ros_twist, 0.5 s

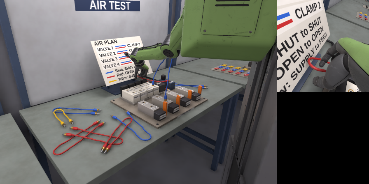R 442 -689 948, 29 -13 -95, -42 -91 0, 10, tips 19 25 125, 21 68 125, 6 33 91, -9 32 92. Base. Camera 101 489 1361, 26 -88 -39, -96 -28 0

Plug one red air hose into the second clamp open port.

twist: {linear: {x: 0.000, y: -0.001, z: -0.001}, angular: {x: 0.00, y: 0.00, z: 0.00}}
gripper: {position: 0.000}
thumb: {thumb_x: 0.002, thumb_y: 0.030, thumb_z: -0.002}
index: {index_x: 0.002, index_y: -0.016, index_z: 0.000}
middle: {middle_x: 0.000, middle_y: 0.000, middle_z: 0.000}
ring: {ring_x: 0.000, ring_y: 0.000, ring_z: 0.000}
cmd_vel: {linear: {x: 0.000, y: 0.000}, angular: {z: 0.000}}
